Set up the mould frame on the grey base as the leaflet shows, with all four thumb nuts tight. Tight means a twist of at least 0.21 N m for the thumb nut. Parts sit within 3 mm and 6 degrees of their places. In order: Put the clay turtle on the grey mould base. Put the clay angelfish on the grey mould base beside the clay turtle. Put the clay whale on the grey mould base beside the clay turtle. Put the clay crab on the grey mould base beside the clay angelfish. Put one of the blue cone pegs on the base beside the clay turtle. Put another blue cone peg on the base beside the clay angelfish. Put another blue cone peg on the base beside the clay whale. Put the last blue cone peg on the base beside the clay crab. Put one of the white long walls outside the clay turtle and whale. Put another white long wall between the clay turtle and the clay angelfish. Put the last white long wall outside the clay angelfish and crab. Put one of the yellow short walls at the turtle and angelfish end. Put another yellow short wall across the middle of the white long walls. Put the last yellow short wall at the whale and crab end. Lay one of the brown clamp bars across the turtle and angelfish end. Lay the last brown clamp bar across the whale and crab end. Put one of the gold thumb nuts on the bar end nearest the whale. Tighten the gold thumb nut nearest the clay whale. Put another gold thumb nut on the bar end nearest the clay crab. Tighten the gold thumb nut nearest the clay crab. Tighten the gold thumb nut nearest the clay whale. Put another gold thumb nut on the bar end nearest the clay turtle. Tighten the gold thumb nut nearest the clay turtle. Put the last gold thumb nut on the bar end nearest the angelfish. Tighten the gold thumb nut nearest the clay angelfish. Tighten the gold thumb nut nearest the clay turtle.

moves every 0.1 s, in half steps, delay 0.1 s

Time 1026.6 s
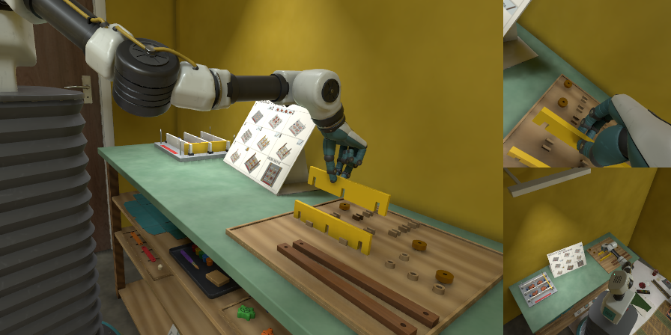C516 R551553435501600500581500559002t515538624i524556625m506556626r490541557l479541552e458504388

R468396538500490502500
R453414558500484500500
R436442577500480500500r500502499
R427468589500476502500
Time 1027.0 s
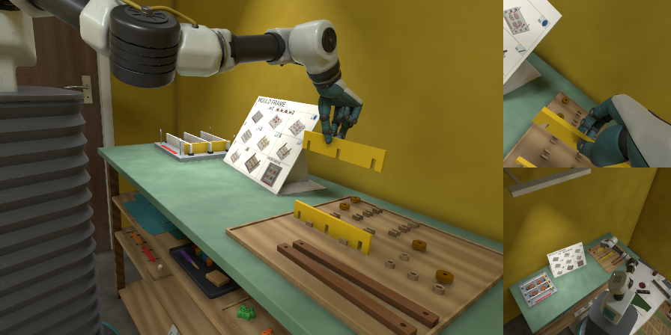C516 R542532445501600500575499567002t515538624i524556625m506556626r490542556l478542551e459495382

R422488594500474502500
R423496598500474500500
R422502596500474500500
R423502598500474502500
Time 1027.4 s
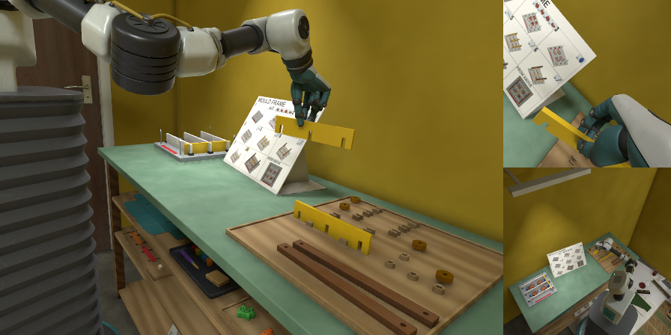C516 R529531461501600500564500577002t515538624i524556625m506556626r490543556l478542551e458505389

R422502596500474502500
R423502598500474500500
R422502596500474500500
R424500593500476500500
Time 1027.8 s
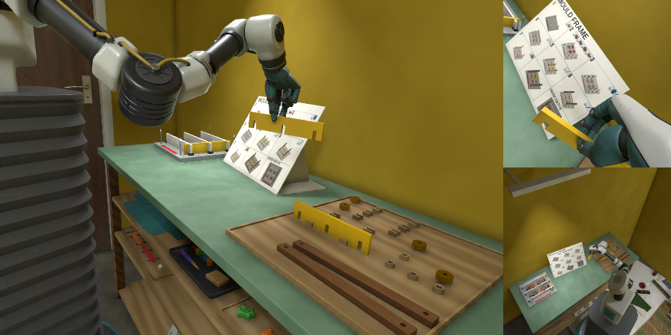C516 R511531482500600500547500588002t515538624i524556625m506556626r490543556l478542551e454519407

R436502579500480500500
R449502563500484500500
R472502537
R488502516498496500500
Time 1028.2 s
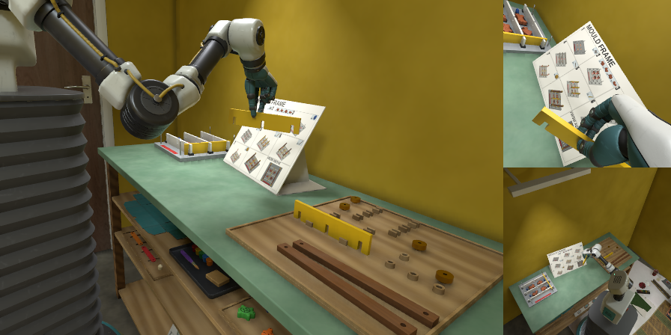C516 R501531494500600500537499593002t515538624i524556625m506556626r490543556l478542551e448526423

hold
hold
hold
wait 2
R501504504
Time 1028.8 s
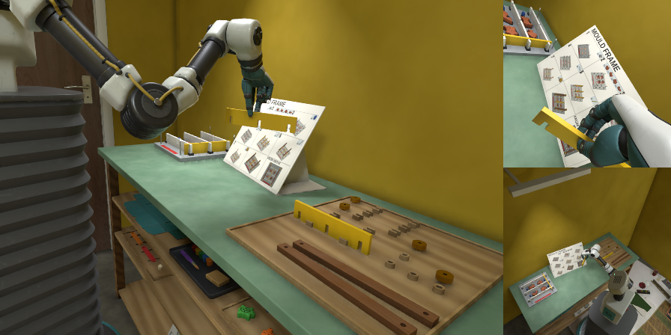C516 R501531494500600500536500593002t515538624i524556625m506556626r490543556l478542551e448526424

hold
hold
hold
Ri497487495l501499503
hold
